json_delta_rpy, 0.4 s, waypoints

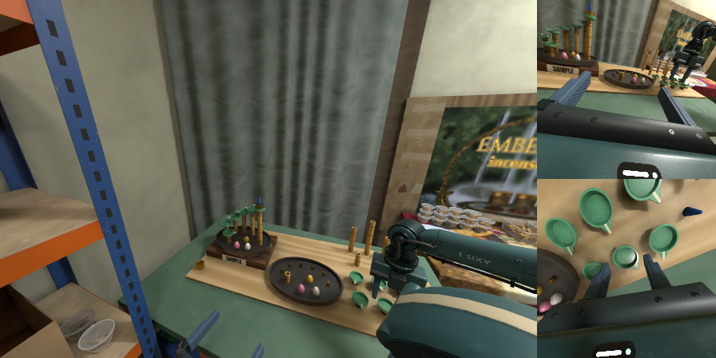R 189 -542 62, 0 0 -100, -95 -32 0, 54. L 344 -156 111, 33 -94 7, -94 -34 0, 110. Base. Head -38 18. Camera 103 -57 526, 75 -58 -31, -61 -79 0

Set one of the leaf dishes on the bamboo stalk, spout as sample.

{"right": {"position": {"x": 3.1, "y": -3.4, "z": -21.6}, "rotation": {"roll": -0.1, "pitch": 0.0, "yaw": 0.0}}}
